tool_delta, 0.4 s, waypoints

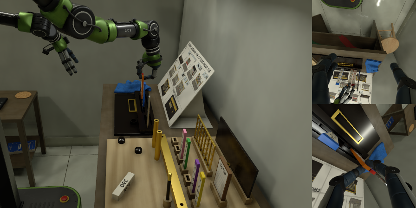R -18 484 1145, -26 89 37, -79 -42 45, 12, tips 0 -5 144, 12 11 147, -12 38 147. L -350 464 1173, 47 88 6, -14 1 99, 126, tips 0 72 146, 12 -71 147, -12 -71 147. Base. Camera 1423, 4 48 88, 100 -7 0

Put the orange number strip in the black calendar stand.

R500500500500500500507t500496500i500505500m500505500 L500500500500500500499t500500500i500501500m500500501 B500500500
